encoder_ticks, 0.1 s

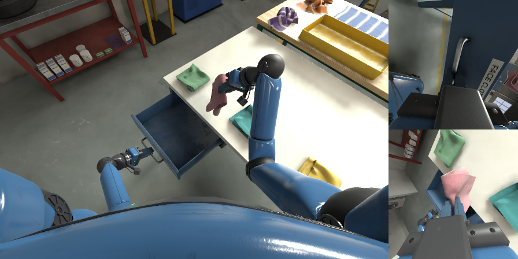R joints 1 22 113 32 -110 17, 574 -115 991, 32 49 -81, 8 -87 -49, 10. L joints 34 -9 82 57 -77 -10, 427 228 685, 52 -64 -57, 37 -44 82, 10. Torso joints 636. Base. Head 0 62. Camera 96 0 1543, 47 0 -88, 0 -100 0
2062,2294,3331,2411,797,2241,10,2433,1951,2986,2699,1177,1935,10,636,0,0,2048,2048,2751

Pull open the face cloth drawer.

2062,2293,3332,2411,797,2239,6,2448,1948,2992,2697,1167,1926,0,637,0,0,2048,2048,2751
